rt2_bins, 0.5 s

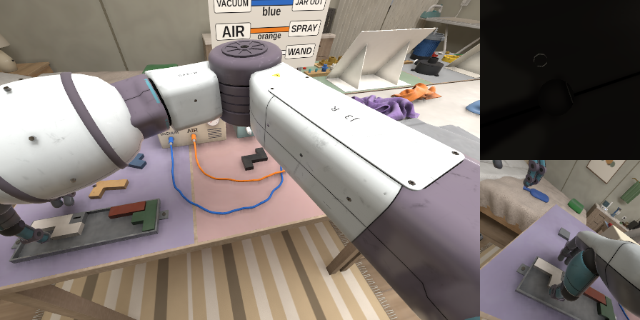R 589 315 849, 3 0 -100, 100 -7 3, 65, tips 22 15 153, 30 101 155, 5 101 155. L 760 561 932, 0 -2 -100, -9 100 -2, 66, tips 21 -15 153, 30 -101 155, 5 -102 155. Camera 258 -23 1231, 70 -21 -69, -29 -96 0

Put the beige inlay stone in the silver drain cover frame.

0 130 74 153 128 128 128 116 128 128 128 128 128 128 128 128 128 128 128 128 128 128 128 113 128 128 128 128 128 128 128 128 128
